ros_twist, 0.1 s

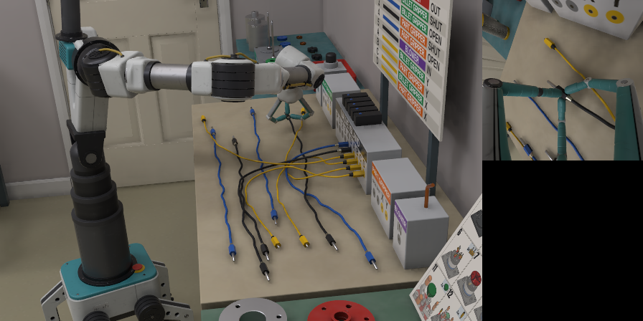R 625 -135 26, 19 51 -84, -28 -79 -55, 9, tips 0 -8 165, 12 4 168, -12 5 168. Base. Camera -250 -1905 877, 33 83 -45, 91 -40 -6

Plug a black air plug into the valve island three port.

twist: {linear: {x: -0.028, y: -0.087, z: 0.023}, angular: {x: 0.13, y: -0.01, z: -0.60}}
gripper: {position: 0.000}
thumb: {thumb_x: 0.000, thumb_y: 0.000, thumb_z: 0.000}
index: {index_x: 0.003, index_y: 0.011, index_z: 0.010}
middle: {middle_x: 0.000, middle_y: 0.000, middle_z: 0.000}
cmd_vel: {linear: {x: 0.000, y: 0.000}, angular: {z: 0.00}}
